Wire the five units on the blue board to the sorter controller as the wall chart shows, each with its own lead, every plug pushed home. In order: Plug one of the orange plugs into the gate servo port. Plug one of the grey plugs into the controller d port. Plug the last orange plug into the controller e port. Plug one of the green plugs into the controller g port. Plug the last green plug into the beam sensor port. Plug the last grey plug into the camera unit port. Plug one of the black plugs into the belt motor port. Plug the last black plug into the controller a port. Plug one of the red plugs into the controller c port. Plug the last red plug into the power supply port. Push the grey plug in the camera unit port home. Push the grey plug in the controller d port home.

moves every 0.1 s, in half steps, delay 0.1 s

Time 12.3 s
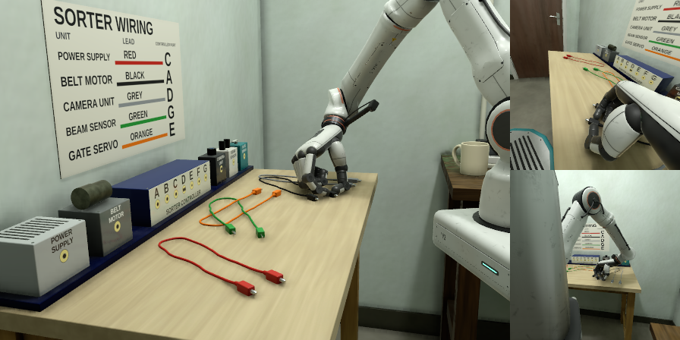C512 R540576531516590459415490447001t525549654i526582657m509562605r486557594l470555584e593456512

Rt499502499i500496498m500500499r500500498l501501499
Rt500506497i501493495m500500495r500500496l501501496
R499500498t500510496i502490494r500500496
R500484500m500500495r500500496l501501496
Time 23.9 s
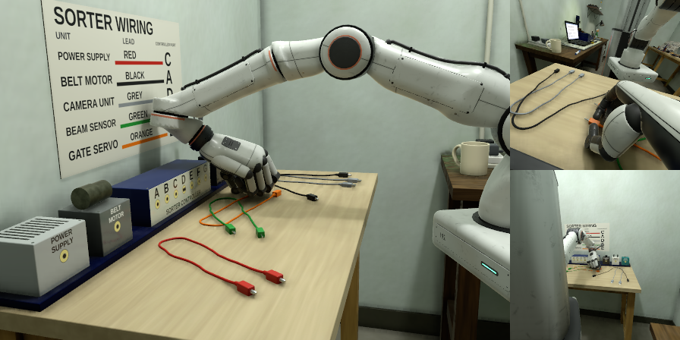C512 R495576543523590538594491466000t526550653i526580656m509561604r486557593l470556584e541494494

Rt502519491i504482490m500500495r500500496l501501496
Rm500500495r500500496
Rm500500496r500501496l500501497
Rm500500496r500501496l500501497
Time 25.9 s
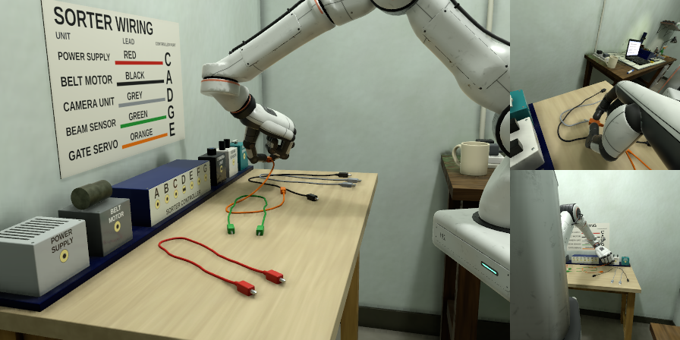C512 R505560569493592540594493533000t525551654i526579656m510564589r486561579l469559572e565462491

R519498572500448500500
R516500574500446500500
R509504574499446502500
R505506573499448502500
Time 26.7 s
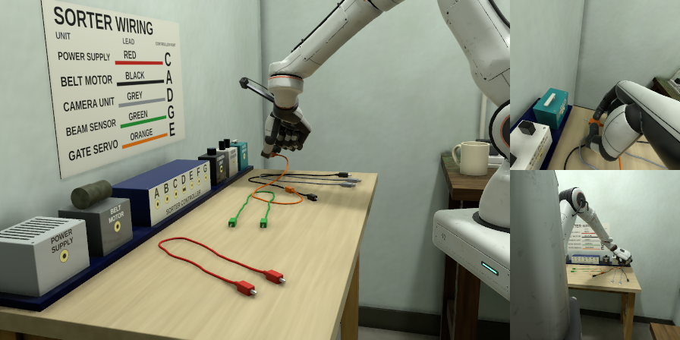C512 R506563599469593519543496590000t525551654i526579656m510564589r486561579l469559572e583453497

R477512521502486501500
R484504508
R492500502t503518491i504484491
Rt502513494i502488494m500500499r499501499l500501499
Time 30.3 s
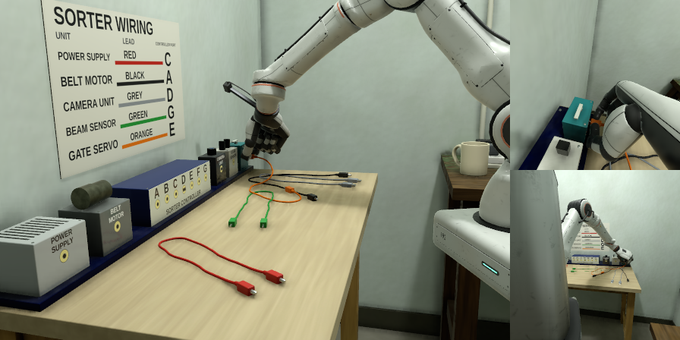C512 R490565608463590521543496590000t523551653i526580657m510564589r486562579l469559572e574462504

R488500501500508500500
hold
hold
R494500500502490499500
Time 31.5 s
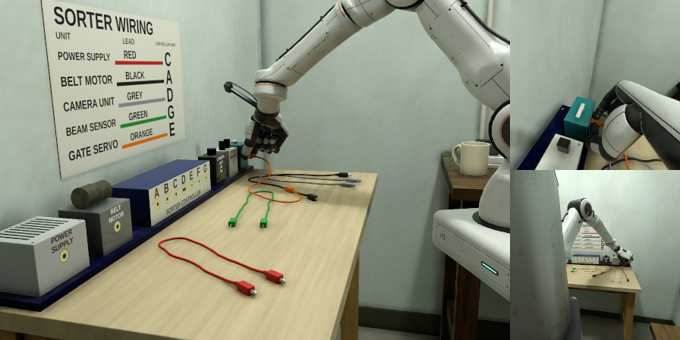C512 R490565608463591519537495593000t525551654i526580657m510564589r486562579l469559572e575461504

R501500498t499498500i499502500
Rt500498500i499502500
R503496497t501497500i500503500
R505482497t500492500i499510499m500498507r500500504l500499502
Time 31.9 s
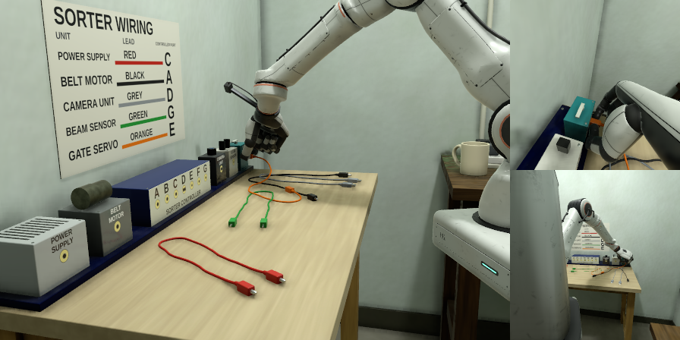C512 R490565608463591519537495593003t524549654i526582657m510564589r486562579l469559572e575461504

R509468495500498500500t500494501m500499508r500497508l501497508
R523464486500488500500t500497501i499505500m499499508r500495507l501498505
R537468478499476498500m499500508r500497507l502497505
R543476476497464495500m500499508r500501504l501498504
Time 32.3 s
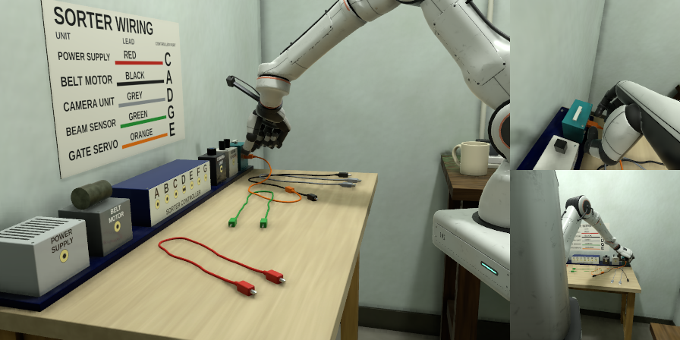C512 R492560606462591518533495594014t524542654i525591656m509563597r486558587l469556578e579457502

R537482478495454491500m500499505r500501505
R530486480497456488500m500500503r500500503l500500502
R526488483499462490500l500501502
R524490483499464490500r500499501
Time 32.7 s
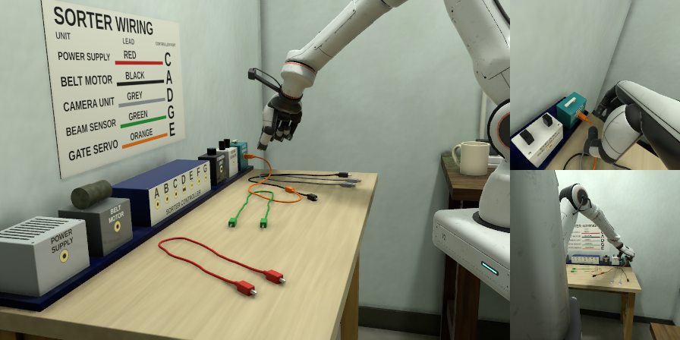C512 R500557601465594505504496600012t524542655i524591657m509561604r486558592l470554582e589451498

R523492484499466490500l500501502
R520494482501468489500
R520494480503468487500
R520492480503466487500l501500500
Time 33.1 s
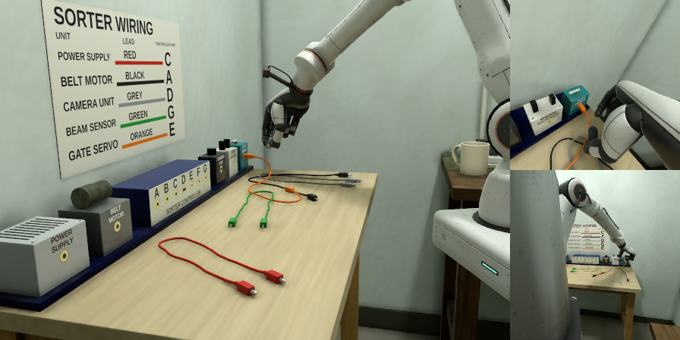C512 R505556597473596497477497597013t524542655i524591657m509562605r486557593l469556584e594449497

R522494480503464487500
R523496477505462486500
R524494475507462486500
R526496472507458486500
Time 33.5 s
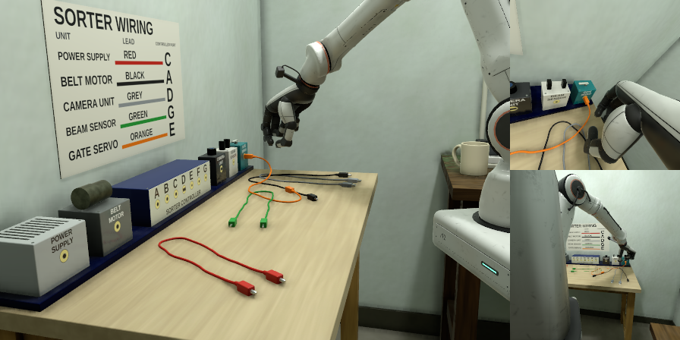C512 R510555592485599495452497588013t524542655i524591657m509562605r486557593l470556584e597447496

R526496472507456488500
R526498474506456490500
R528500472506456492500
R528500472506456492500
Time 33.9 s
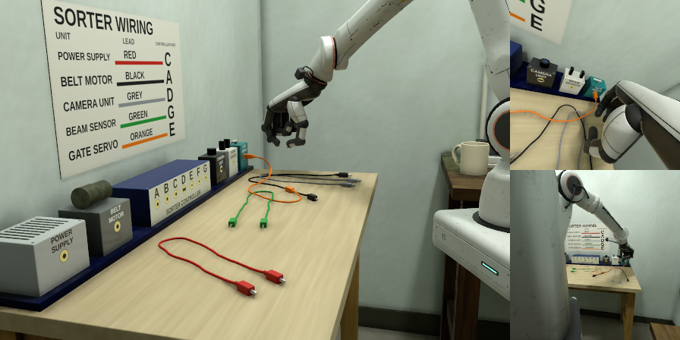C512 R516555587496600498426498567013t524542655i524591657m509562605r486557593l470556584e600446494

R530498471505456495500
R531502469501452496500
R534502470499448496500
R535502470498446499500
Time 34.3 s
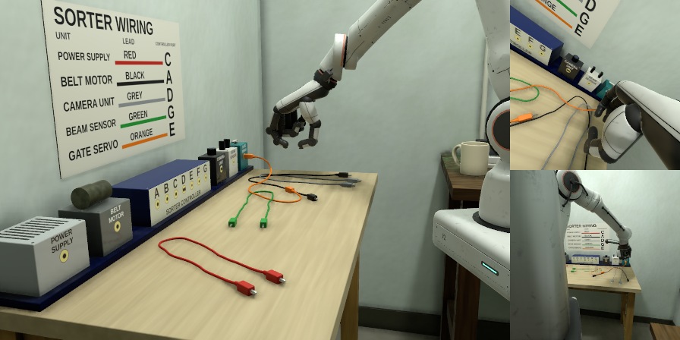C512 R523555581500600502407499538013t524542655i524591657m509562605r486557593l470556584e603445492

R535504468494444500500
R535506468491444496500
R535508470488444495500
R534508470486444493500
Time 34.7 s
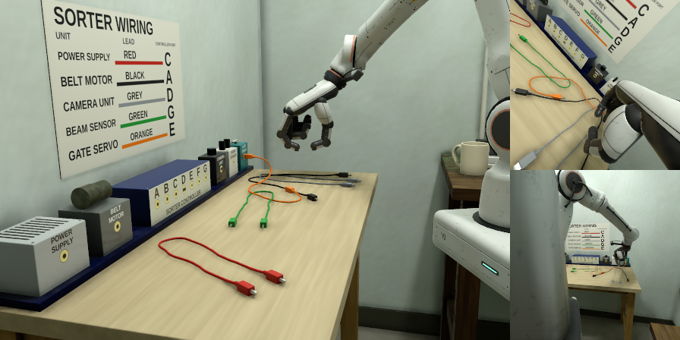C512 R530556574501600501400501496013t524542655i524591657m509562605r486557593l470556584e604446497

R534512470486444493500
R532514471485446491500
R532516471487446489500
R530518471491444488500
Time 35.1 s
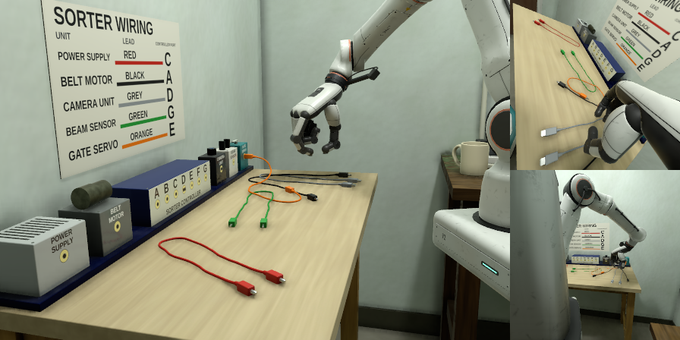C512 R538558567505600495411502455013t524542655i524591657m509562605r486557593l470556584e601450505

R528520472493446489500
R526522474495450491500
R525524477498456492500
R520524480498464494500
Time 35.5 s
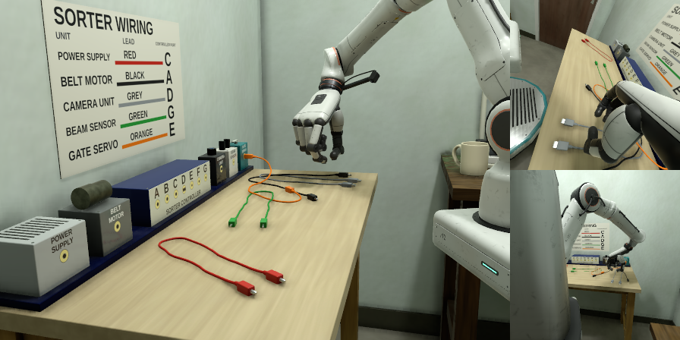C512 R544562562512599495437504423013t524542655i524591657m509562605r486557593l470556584e596454511

R515520488499474496500
R512518491499484496500
R507514494
R503506497
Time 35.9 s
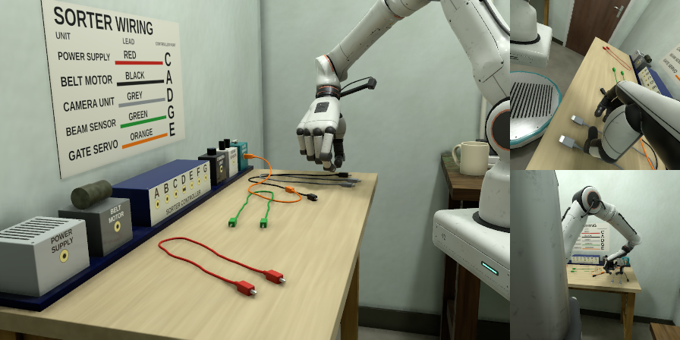C512 R547566559514599498454505411013t524542655i524591657m509562605r486557593l470556584e594456512

hold
hold
R511500493
R520504489
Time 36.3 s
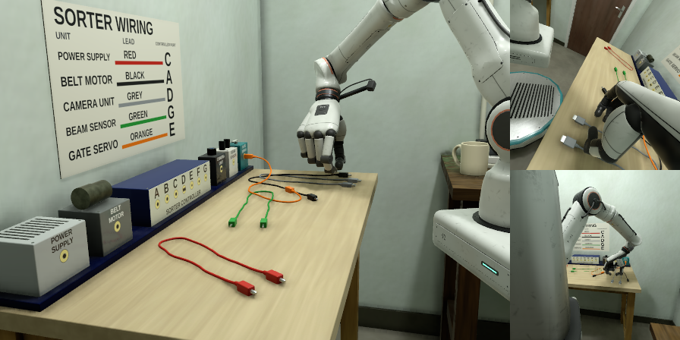C512 R548567559515599498454505411013t524542655i524591657m509562605r486557593l470556584e593456512

R525512485501498502500
R525520485
R518526489
R511526493
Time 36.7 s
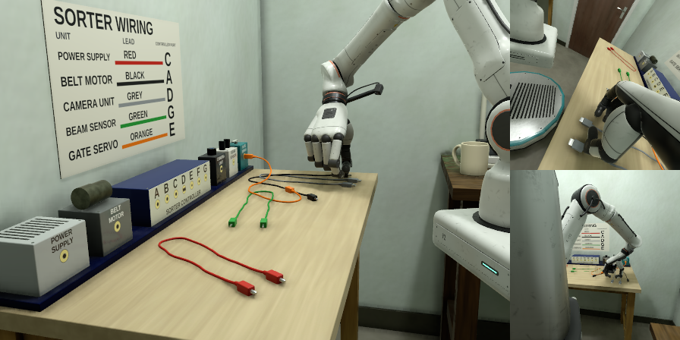C512 R552570556514599498455505411013t524542655i524591657m509562605r486557593l470556584e595455511

R505522497
R503518497
R501514498
R501508498
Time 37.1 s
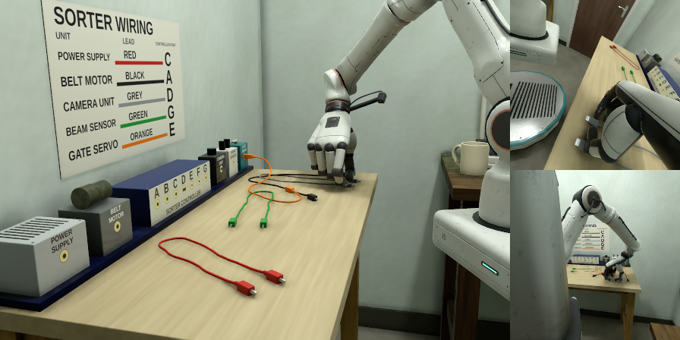C512 R554575556515599498455505411013t524542655i524591657m509562605r486557593l470556584e595456512

hold
hold
Rt500504501i501495500
R502502499
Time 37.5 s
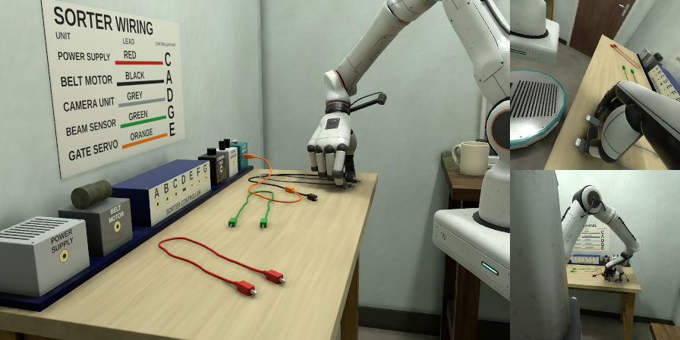C512 R554576556515599499455505411012t525543654i524591657m509562605r486557593l470556584e595456512

Rt500504500i501495500
Rt499503500i500495500
Ri500495500
Rt499502500i500495500
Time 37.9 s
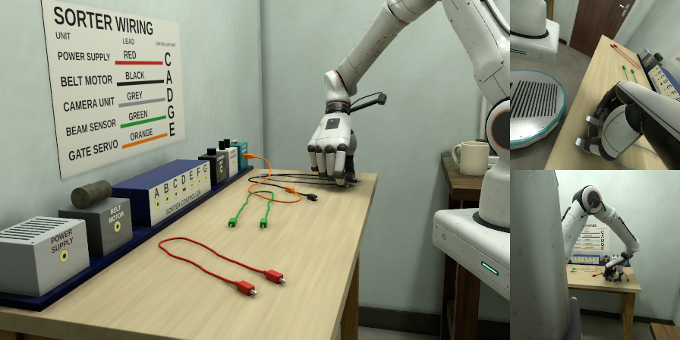C512 R554576556515599498455505411005t525547654i526585657m509562605r486557593l470556584e595456512

Rt500499499i500499499
Rt501504498i501494497m500500498r500500498l500500498
Rt502511495i502489494m500500495r500500496l500500496
R499496498t502515494i503486493r500500496l501501496
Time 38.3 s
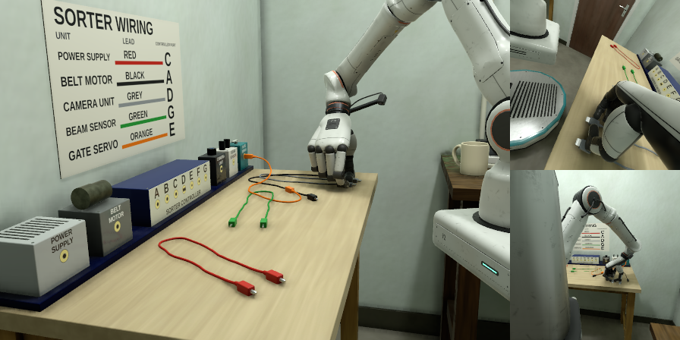C512 R554576556515599498455505411003t524548654i526582656m509562604r486557593l470556584e595456512

R499484498m500500495r500500496l501501496
R499468496500502500500t501515494i502485493m500500496r500500496l501501497
R493456488500512500500i502485492m500500496r500501496l501501497
R484454477500524500500m500500496r500501496l500501497
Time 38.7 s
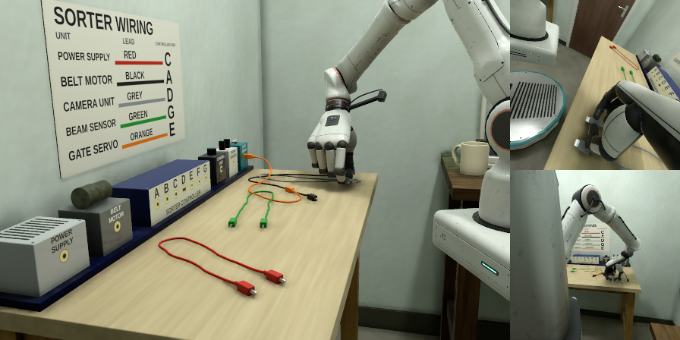C512 R554573555515599498455505411001t525549654i526582657m509562598r486557587l470557579e596455511

R475460469500540500500m500500496r500501496l500501497
R472468464498550501500m500500496r499501496l500501497
R469474463498554501500m500501496l500501497
R469478461499558502500r499502498
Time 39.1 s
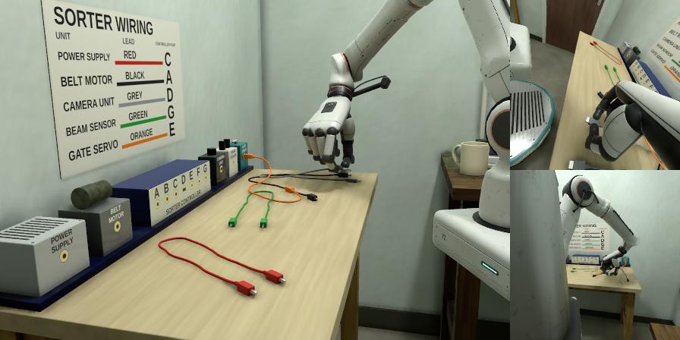C512 R549565549514599494432505427001t525549654i526582657m509562593r486558582l470558575e600449502

R466482457501558504500m500502498r500502498
R466484457501556504500
R464486458501556502500
R464490458501556504500
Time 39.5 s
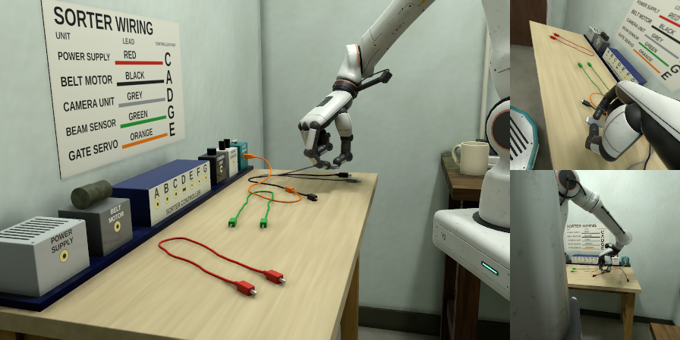C512 R541561540510599488407505462002t524549654i526582657m509564589r486560580l469559573e607443488

R463492454501558504500
R463492456503556503500
R464492458503554503500
R465494462501550504500
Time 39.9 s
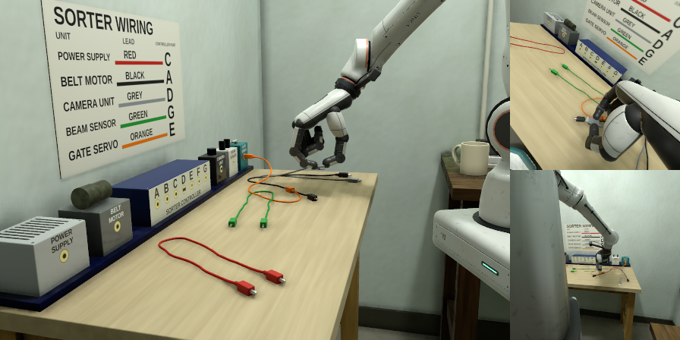C512 R532559531504599485400505504002t524549654i526582657m509564589r486560580l469559573e614440474

R468496465501546502500
R473496468502540501500
R476496473502532501500
R480498478502528501500
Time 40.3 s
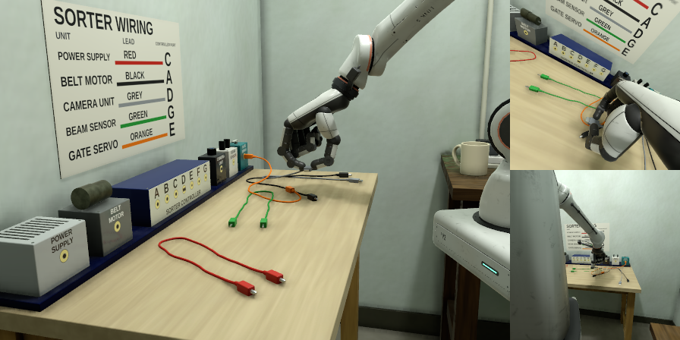C512 R525558524498599485408504539002t524549654i526582657m509564589r486560580l469559573e622440465

R480500480502524499500
R480498480501522502500
R483498482501522502500
R485500483500520500500
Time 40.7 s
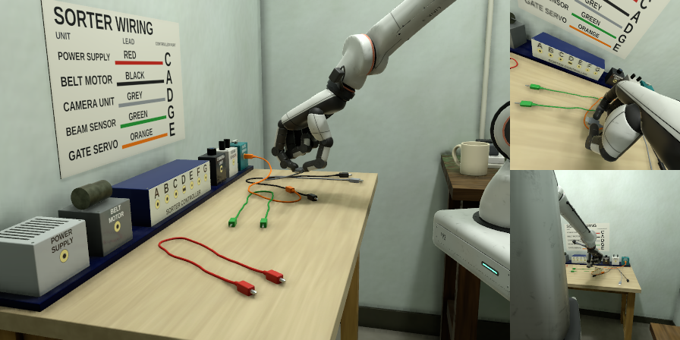C512 R520558519495599487417503556002t524549654i526582657m509564589r486560580l469559573e626441463

R483500484500520500500
R483500484500520500500
R485500483500520500500
R483502484500522500500
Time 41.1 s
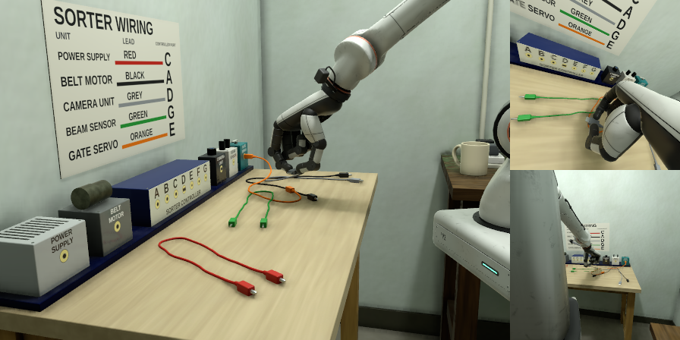C512 R516558516493599488427503568002t524549654i526582657m509564589r486560580l469559573e626441464

R481502482500524500500
R481502482500524500500
R476502480500530500500
R469504475499538498500
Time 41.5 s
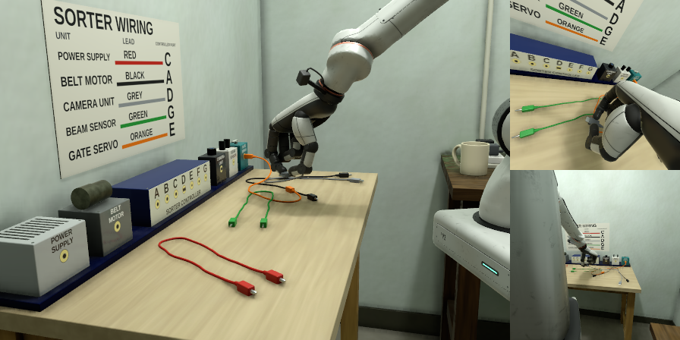C512 R512559512491599490440503580002t524549654i526582657m509564589r486560580l469559573e624440466

R461504471499546498500
R454506469500552500500
R450510466500556500500
R448512468499556498500
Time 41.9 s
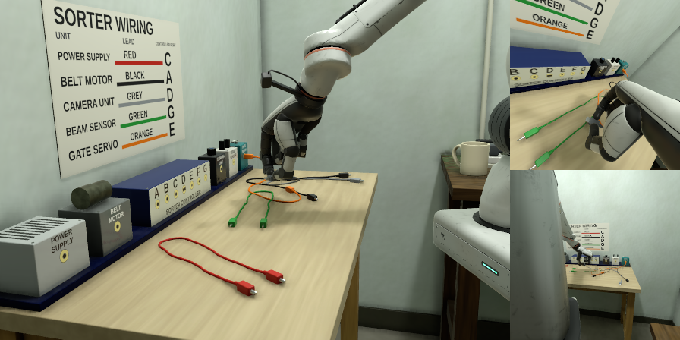C512 R504559507487599494471503596002t524550654i526582657m509564589r486560580l469559573e613440469

R448514475499552498500
R447516481499550498500
R453516486498544499500
R459516492498536499500
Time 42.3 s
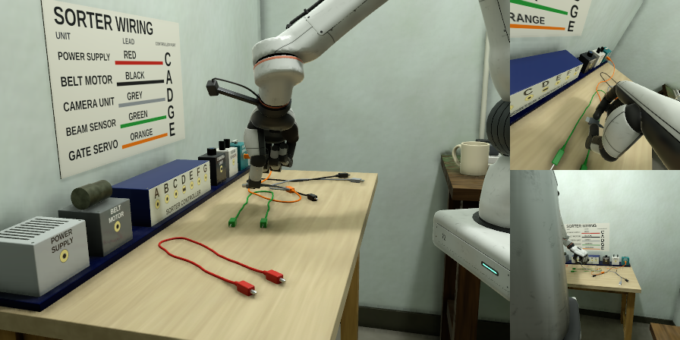C512 R492562502486599500512502599002t524550654i526582657m509564589r486560580l469559573e590445468

R469512500499522498500
R478510502500510500500
R486504504
hold
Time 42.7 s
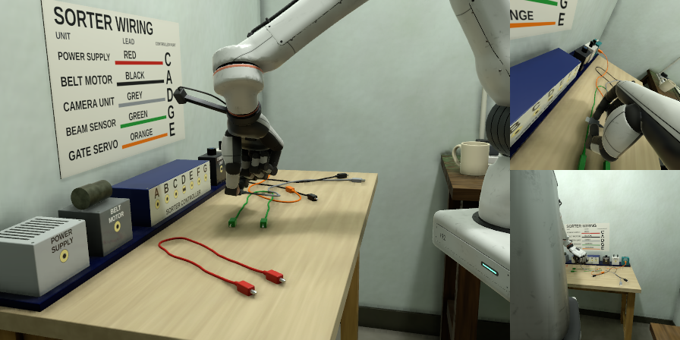C512 R484565501487599502531502595002t524549654i526582657m509564589r486560580l469559573e577450467

hold
hold
R491498505498500501500t503514493r499502499
R477498508498502501500
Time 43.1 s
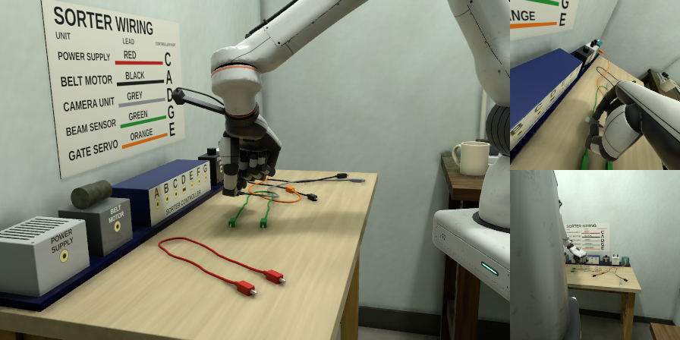C512 R484565501487599502530502595002t524549654i526582657m509564589r486560580l469559573e577451467

R466500513498504501500
R460500515500506500500
R457498516500506500500
R455498516498504501500
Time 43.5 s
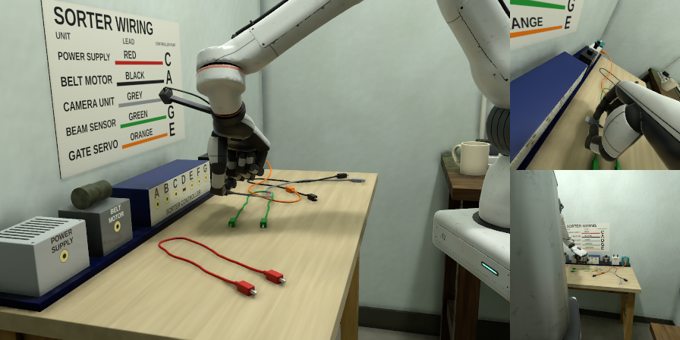C512 R477565504487599502533503594002t525549654i526582657m509564589r485561579l469559572e571454468

R457498518498504501500
R461498517
R466498511
R472498510501500502500
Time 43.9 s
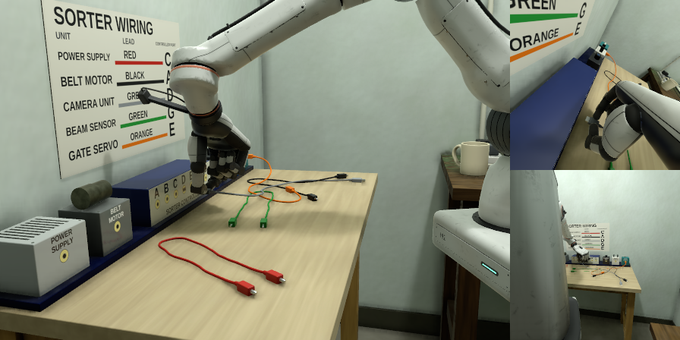C512 R467565507488599501536504593002t525549654i526582657m509564589r485561579l469559572e562460470

R481498507
R486498504
R492498502
R495498503
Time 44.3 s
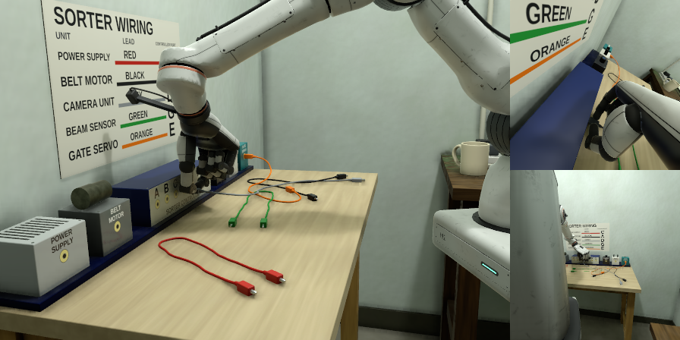C512 R462565509488599501537504593002t525549654i526582657m509564589r485561579l469559572e559464470

R495496503
hold
hold
hold
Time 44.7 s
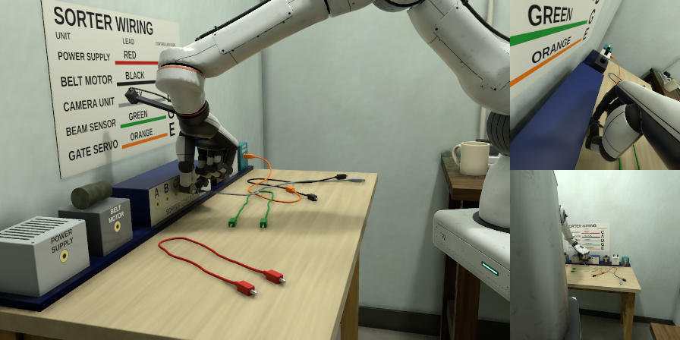C512 R461565509487599501537504593002t524550654i526582657m509564589r485561579l469559572e558464470

hold
R502496499
R506496498
R512498497
R515498496
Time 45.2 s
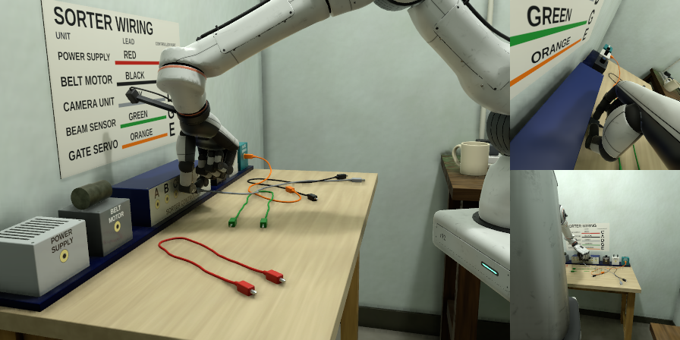C512 R462565509487599501536504593002t525550654i526582657m509564589r485561579l469559572e559463470

R515498496
R514498496
hold
hold
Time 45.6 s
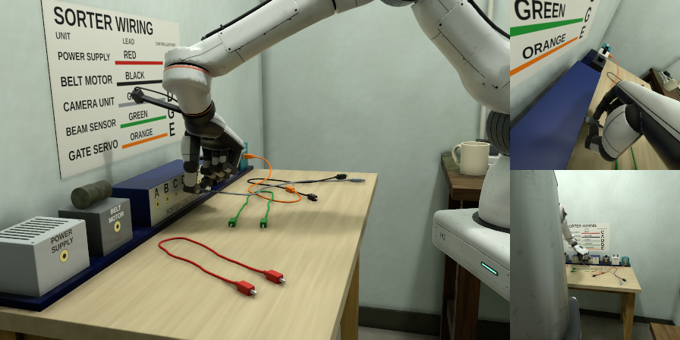C512 R464565508487599501536504593002t525549654i526582657m509564589r485561579l469559572e561461470

hold
hold
hold
R498498501500498500500
R494496502500496500500
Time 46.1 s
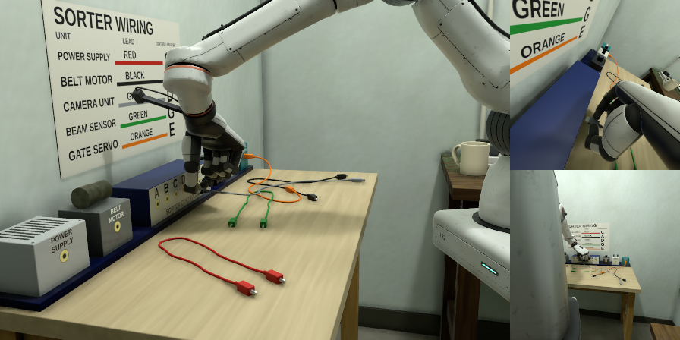C512 R465565508487599501536504593002t525549654i526582657m509564589r485561579l469559572e561461470

R492496502
R492496502500498500500
R492498502
R491498505
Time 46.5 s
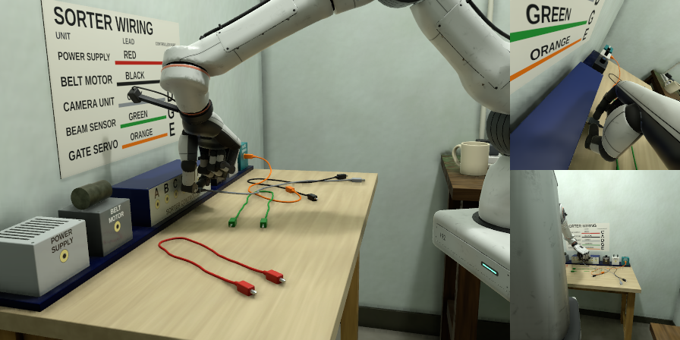C512 R462564508487599501534503594002t525549654i526582657m509564589r485561579l469559572e560462470

R493498504
R495498503
hold
R497496503501498502500
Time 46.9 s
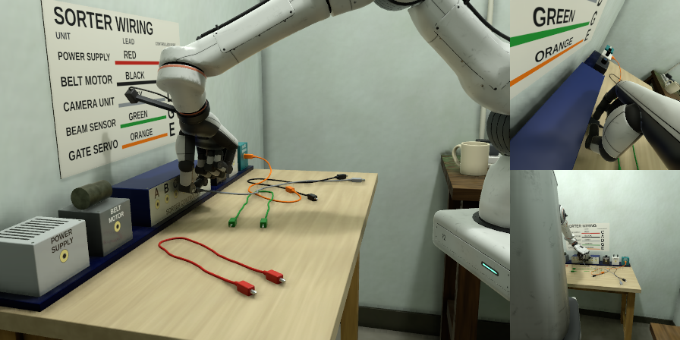C512 R461565508488599501534503594002t525549654i526582657m509564589r485561579l469559572e559463470

hold
R496496501
hold
hold
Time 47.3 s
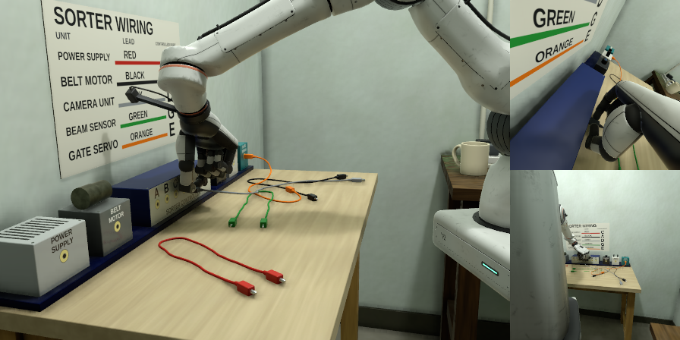C512 R461565508487599501534503594002t524549654i526582657m509564589r485561579l469559572e559463470

hold
hold
R502498501
R508498500
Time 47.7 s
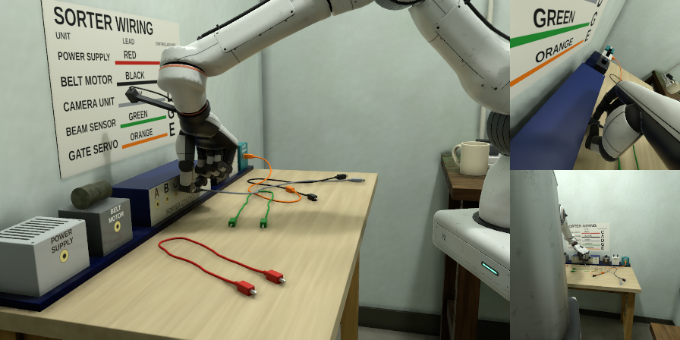C512 R461565508487599501534503594002t524550654i526582657m509564589r485561579l469559572e559463470

R512498497
R514498496
R514498496
R514498496
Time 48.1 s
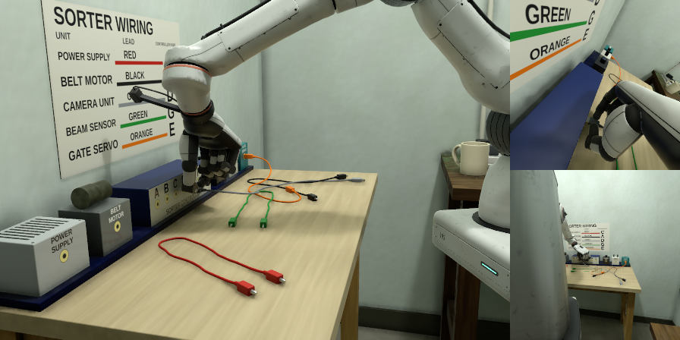C512 R463565508487599501533503594002t525549654i526582657m509564589r485561579l469559572e561462470

R510496497
hold
R502500499
hold
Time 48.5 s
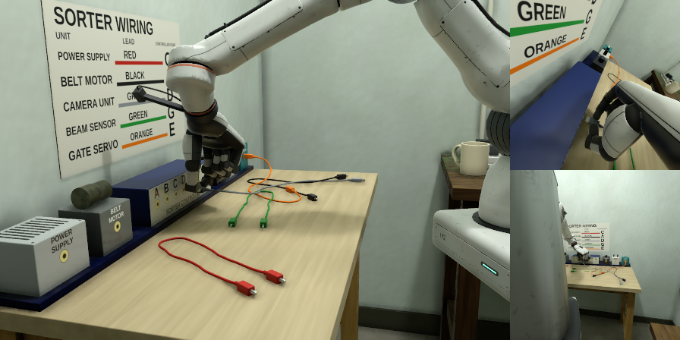C512 R465564507487599501533503594002t525549654i526582657m509564589r485561579l469559572e562460470

hold
R499500502498500501500
R495502505
R493504506
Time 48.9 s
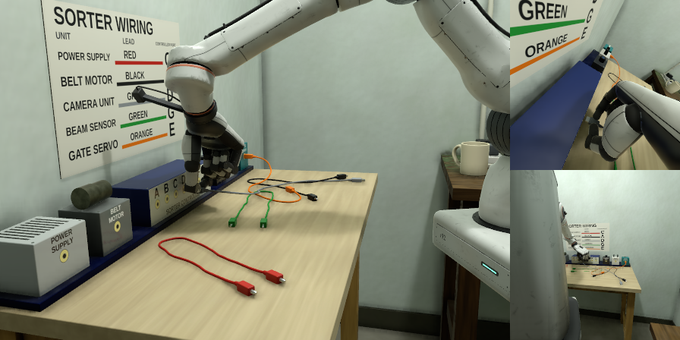C512 R464565508487599500533504594002t525549654i526582657m509564589r485561579l469559572e562461470

R493502504
R491498505
R491498505
R493498504
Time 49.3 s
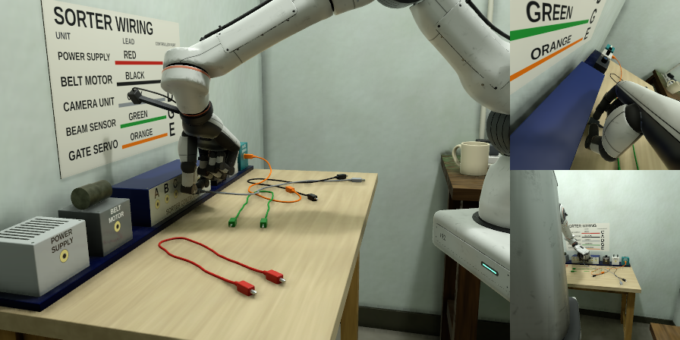C512 R462565509487599500533504594002t525549654i526582657m509564589r485561579l469559572e560462470

R493498504
hold
hold
hold
hold
